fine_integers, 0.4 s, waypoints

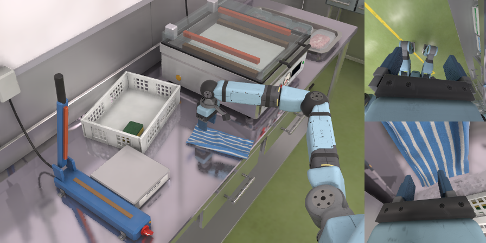R 305 -864 899, 2 3 -100, 71 70 4, 52. L 576 -14 1030, 0 0 -100, 0 -100 0, 94. Camera 609 420 2071, -11 -74 -66, -99 15 1
30470,-86386,89907,12143,28865,568,5244,57554,-1402,103042,-31410,-4,17,9400

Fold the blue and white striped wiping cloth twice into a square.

24633,-81632,90282,14988,27569,296,5544,57516,-1421,103032,-31411,0,6,9400
